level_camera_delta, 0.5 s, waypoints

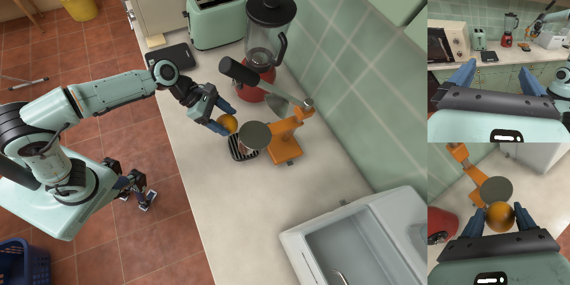R 28 538 315, 73 65 -22, -28 0 -96, 64. L -789 455 641, 99 14 9, 8 9 -99, 94. Camera 753, -2 91 42, 100 3 0

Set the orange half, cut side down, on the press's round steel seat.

R538501494500500499490 L500500500
